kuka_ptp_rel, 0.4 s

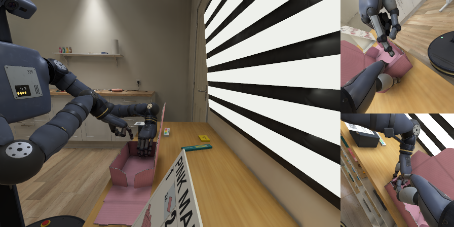R joints 50 14 -72 116 24 -92 57, 431 66 97, 0 0 -100, 90 43 0, 0, tips 33 77 94, 29 110 121, 5 40 64, -10 37 59, -22 38 54. L joints 42 24 -37 75 77 -89 -73, 534 130 19, -1 0 -100, 20 98 0, 11, tips 17 -56 122, 21 -83 125, 5 -80 124, -11 -84 121, -27 -91 109. Torso joints 656. Base. Camera 653 -605 376, 1 98 -22, 100 -1 2

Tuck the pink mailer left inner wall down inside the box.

R: PTP_REL {A1 -0.44, A2 -0.06, A3 -0.41, A4 -0.54, A5 -0.61, A6 0.67, A7 0.01}
L: GRIP(8.9)
